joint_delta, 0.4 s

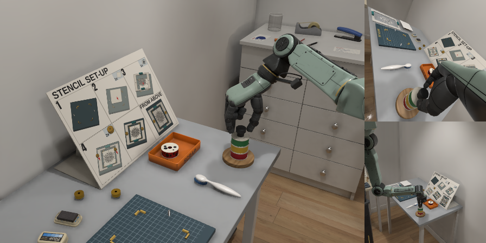R joints 58 1 97 35 -87 -73, 400 -275 115, 0 -1 -100, 95 30 0, 21, tips 20 28 148, 20 85 150, 8 52 89, -13 49 79. Torso joints 825. Camera 422 639 658, 14 -85 -50, -99 -17 0

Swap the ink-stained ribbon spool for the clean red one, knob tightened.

R475620352503298186492t500504501i501492499m500500500r500500500
